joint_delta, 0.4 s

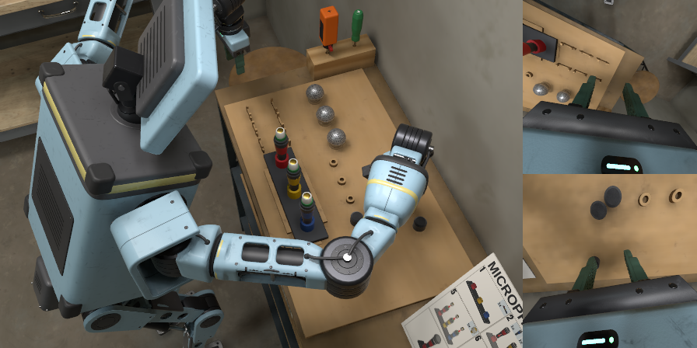R joints 116 44 -85 80 89 -95 41, 587 -301 102, -1 0 -100, 7 100 0, 49. L joints 149 46 -105 118 -66 88 -113, 421 198 209, 0 0 -100, 1 100 0, 50. Torso joints 405. Base. Camera 23 -818 1291, 22 52 -83, 88 -48 -6

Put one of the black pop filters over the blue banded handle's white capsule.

R485490481370483535389501 L499500499500499499500500 B500500500
